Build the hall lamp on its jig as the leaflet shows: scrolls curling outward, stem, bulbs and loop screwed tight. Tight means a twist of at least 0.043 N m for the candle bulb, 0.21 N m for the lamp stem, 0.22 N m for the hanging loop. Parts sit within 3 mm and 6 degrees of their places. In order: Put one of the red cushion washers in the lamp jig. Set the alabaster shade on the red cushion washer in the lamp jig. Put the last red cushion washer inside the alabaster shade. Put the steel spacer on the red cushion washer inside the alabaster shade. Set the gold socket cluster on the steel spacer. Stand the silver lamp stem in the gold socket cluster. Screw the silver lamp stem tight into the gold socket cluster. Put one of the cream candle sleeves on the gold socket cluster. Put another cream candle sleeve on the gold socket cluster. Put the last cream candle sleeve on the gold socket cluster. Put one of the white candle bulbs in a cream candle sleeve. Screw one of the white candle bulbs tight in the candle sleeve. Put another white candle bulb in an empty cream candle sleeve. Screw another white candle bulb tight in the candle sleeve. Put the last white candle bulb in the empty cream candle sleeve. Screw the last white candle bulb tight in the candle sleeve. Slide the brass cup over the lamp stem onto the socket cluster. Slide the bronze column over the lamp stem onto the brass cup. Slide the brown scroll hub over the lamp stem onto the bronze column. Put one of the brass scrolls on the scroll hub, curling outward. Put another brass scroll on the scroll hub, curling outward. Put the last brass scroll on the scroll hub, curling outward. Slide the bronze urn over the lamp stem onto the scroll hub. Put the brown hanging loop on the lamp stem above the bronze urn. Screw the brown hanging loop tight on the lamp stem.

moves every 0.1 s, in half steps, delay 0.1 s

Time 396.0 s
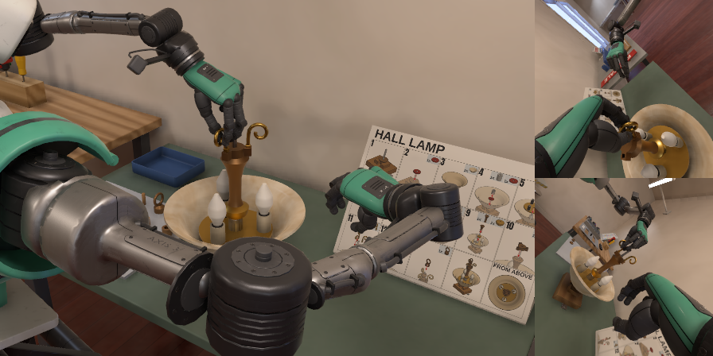C528 R534626453490581557438450560028t515525624i524568625m506569625r490540566l479539560e499589356 L481609493513599509413507548001t515461624i524446626m507445625r490457556l478458551e380571540

hold
hold
Lt502494498i499504499m499502499
Lt500499500i500501500m500501500
L499498498t500501500i500499500m500499500
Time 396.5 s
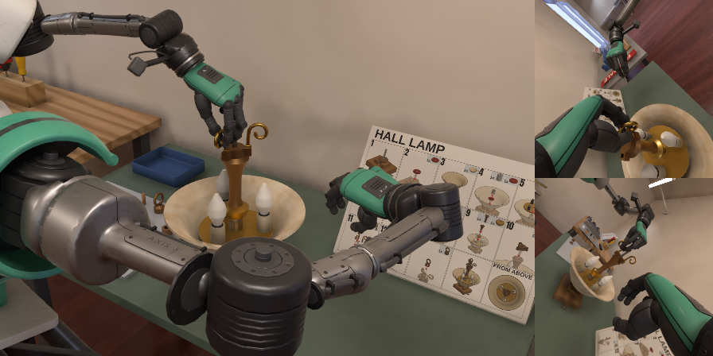C528 R534626453490581557438450560028t515525624i524568625m506569625r490540566l479539560e499589356 L481609493513599509413507548001t515461624i524445626m507445625r490457556l478458551e380571540

L499494498t500502500i500499500m500498500
L499478498t500502500i500498500m500497500
L499460498t500502500i500497500m500497500e501478494
L494448502t500507500i500492500m500493500r500501502l500501501
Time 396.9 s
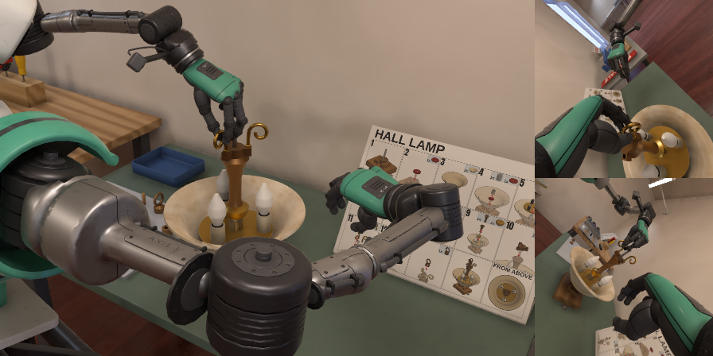C528 R534626454490581557438450560028t515525624i524568625m506569625r490540566l479539560e499589356 L481606493513599509413507548006t515464625i525443626m507442625r490457556l478458551e380571539

L486448511502502499500t500509500i499491500m500492500r500502506l500502505
L465468526501516502500r500501504l500502504
L445486540498532504500r500503504l500500505
L426516552497544505500r500502504l501501504
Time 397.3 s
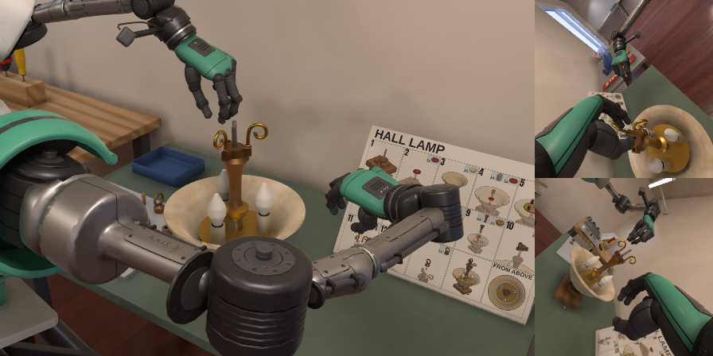C528 R534626453490581557438450560028t515525624i524568625m506569625r490540566l479539560e499588356 L476598497513599509417506555023t515472625i524435626m507434625r490459560l478460555e377568540

L417540557497554505500l501501504e440554521
L416560555498556507500e443552515
L418570551499554506500r500500502e451550509
L423580547499552506500r500499501l500500501e458546506
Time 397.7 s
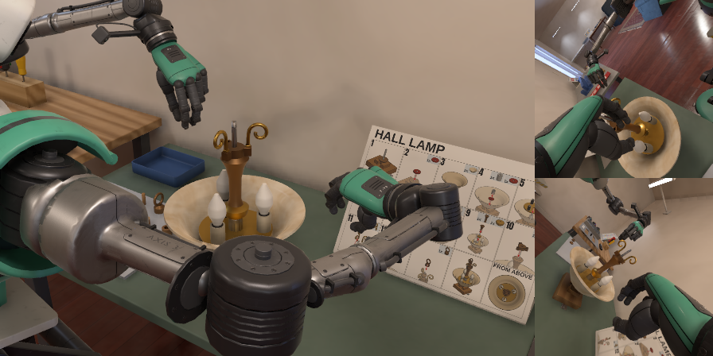C528 R534626454490581557438450560028t515525624i524568625m506569625r490540566l479539560e499589356 L459607508512599502442505582024t515473625i524434626m507434626r490461564l479461559e364578544

L428584545499552506500r500499501
L430590547499550508500r500499501
L428588548501550507500
L427592544502550506500
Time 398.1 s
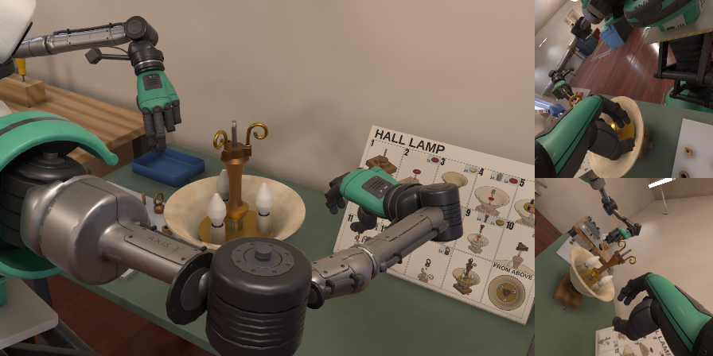C528 R534626454490581557438450560028t515525624i524568625m506569625r490540566l479539560e499589356 L444625518508600498476504597024t515473625i524434626m507434626r490460566l479461560e356588545

L427592541502548506500e482522497
L426592542503548507500
L426592545503550507500
L425592548502550506500
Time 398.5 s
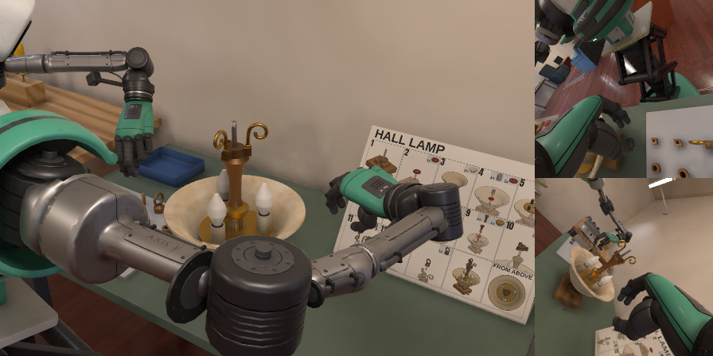C528 R534626453490581557438450560028t515525624i524568625m506569625r490540566l479539560e499588356 L428644527504600498511502599024t515473625i524434626m507434626r490460566l479461560e351593544

L427588546504550505500
L426580542504546505500
L431570535504538505500e482508497
L446552528504528502500
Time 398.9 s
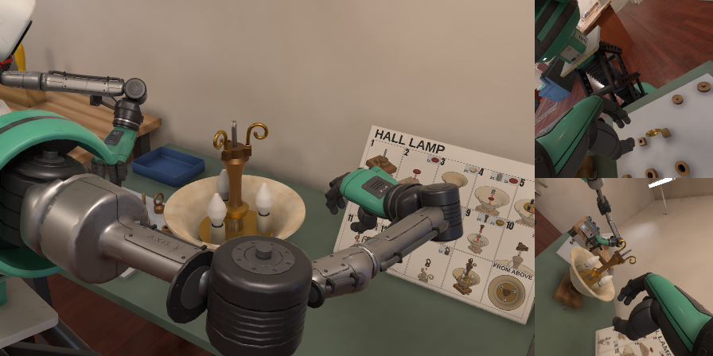C528 R534626454490581557438450560028t515525624i524568625m506569625r490540566l479539560e499589356 L412662537501600498544501590024t515473625i524434626m507434626r490460566l479461560e348598543

L468534521504516502500
L485516510501508502500
hold
hold
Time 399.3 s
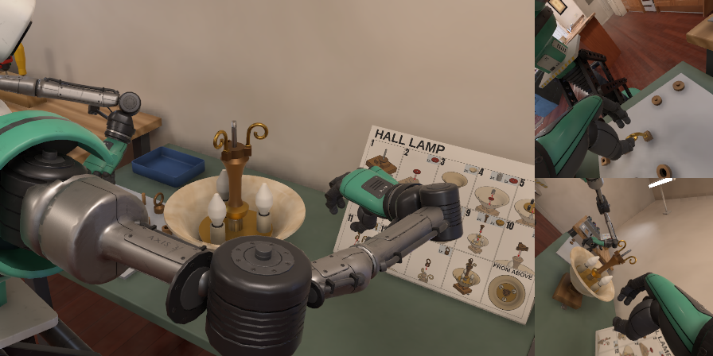C528 R534626454490581557438450560028t515525624i524568625m506569625r490540566l479539560e499589356 L406668540500600500554500584024t515473625i524434626m507434626r490460566l479461560e346599543

hold
L500500500
L500502500t500501500i500499500m500499500
L498512501
L500524503
L500540503
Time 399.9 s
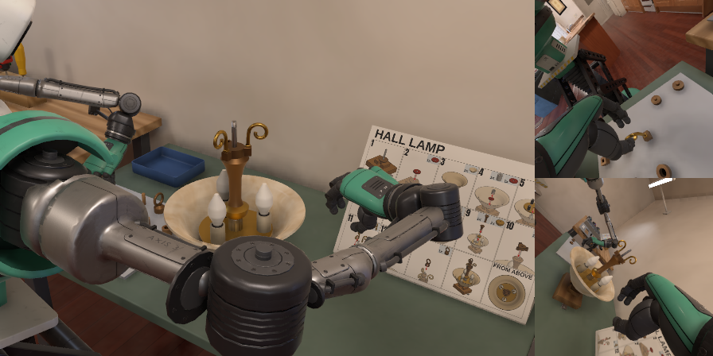C528 R534626453490581557438450560028t515525624i524568625m506569625r490540566l479539560e499589356 L406669541500600500554500584025t515474625i524433626m507433626r490460566l479461560e346600543

L497546503
L496540501
L498528501
L500512500
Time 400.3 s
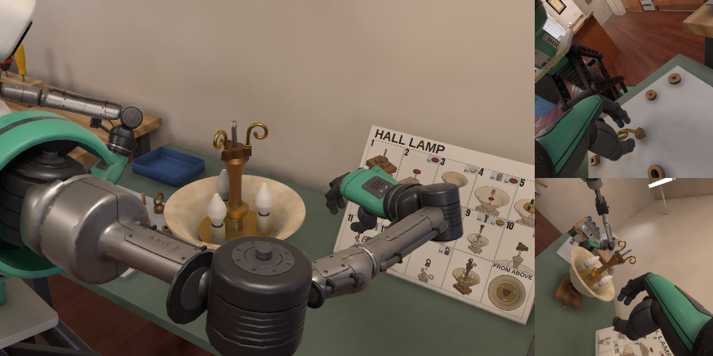C528 R534626454490581557438450560028t515525624i524568625m506569625r490540566l479539560e499589356 L406678541500600500554500584026t515474625i524433626m507433626r490460566l479461560e348603542

hold
hold
hold
Lt500495500i500505500m500503500
Lt500493500i500507500m500506500
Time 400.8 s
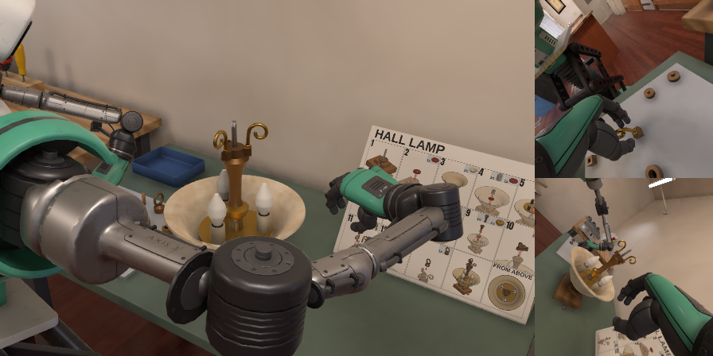C528 R534626453490581557438450560028t515525624i524568625m506569625r490540566l479539560e499589356 L406680541500600500554500584026t515474625i524433626m507433626r490460566l479461560e348604542

Li500507500
Lt500494499i500507499m500506499
Lt500494500i500507500m500506500
Lt500495500i500507500m500505500
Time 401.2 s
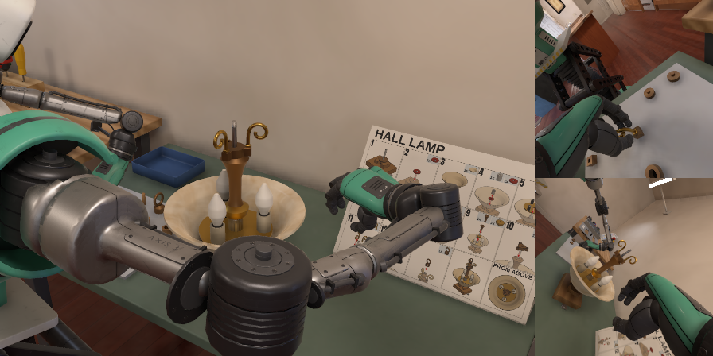C528 R534626453490581557438450560028t515525624i524568625m506569625r490540566l479539560e499589356 L406680541500600500554500584010t515466624i524442626m507440625r490460566l479461560e348604542

Lt500496500i500506500m500505500
Lt500495500i500502499m500506500
Lt500496499i499505498m499502499
L500500500t501491497i498507498m499503498r500500498l500499499
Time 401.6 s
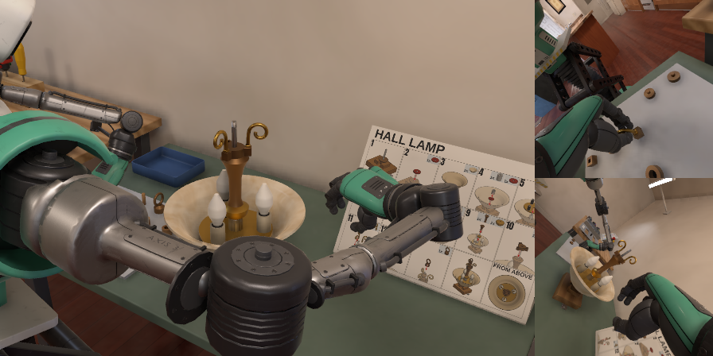C528 R534626453490581557438450560028t515525624i524568625m506569625r490540566l479539560e499589356 L406680541500600500554500584003t515463625i524446626m507444626r490460566l479461560e348604542

L500496500t502487495i498509497m499505496r500500497l501500497
L499480498t502489496i498507497m500505497
L503462497500496500500i498507497r500500497l501499497
L511444494501480502500r500500497l501500497
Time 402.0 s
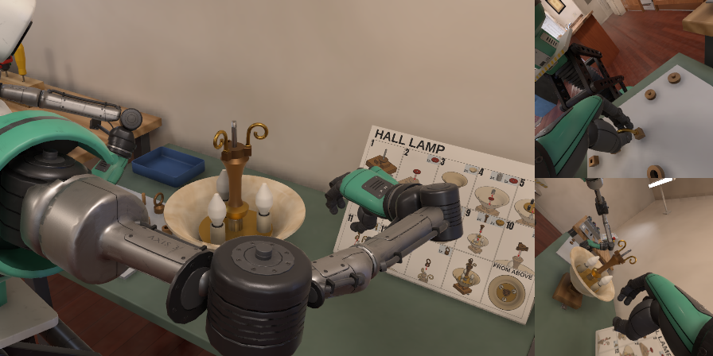C528 R534626454490581557438450560028t515525624i524568625m506569625r490540566l479539560e499589356 L406677541500600500554500584000t514461624i524447626m506445625r490460563l479461557e347603542

L520432489501460502500t502491497m499503499e481474502
L535424482500444500500r500500497l500500498e481472502
L549422478499434498500e483476501
L558418476499432498500t502488496i498509497m500504498r500499497l500500498
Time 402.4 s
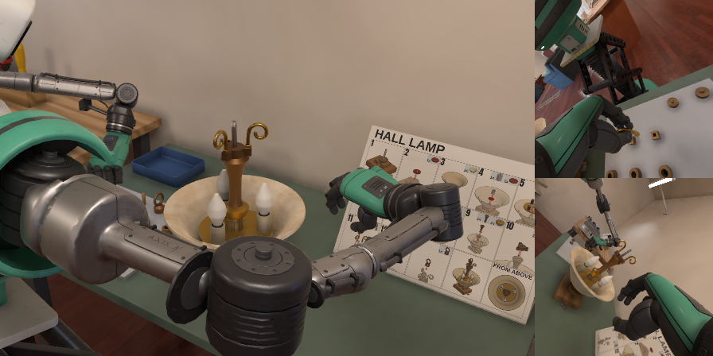C528 R534626454490581557438450560028t515525624i524568625m506569625r490540566l479539560e499589356 L412662538500600501524500597000t514461624i524446626m506445625r491460560l479461554e344598543

L562416475500434500500t503487495m500505497l500499498
L564414474500434500500t503486495i497510496
L563414472499436498500r499499498l500499499
L563414472499438498500l500499499
